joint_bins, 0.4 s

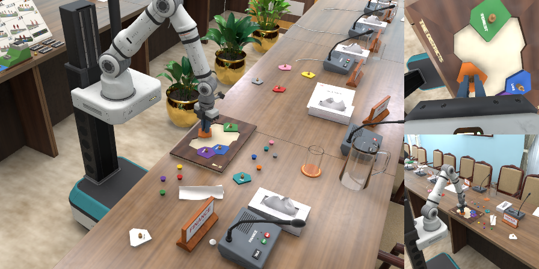R joints -15 36 122 1 22 112, 483 119 45, 0 1 -100, 99 -14 0, 12. Torso joints 486. Base. Camera 1315 -1108 1105, -46 66 -59, 81 59 3

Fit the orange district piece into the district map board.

128 132 128 128 124 128 0 128 128 128 128
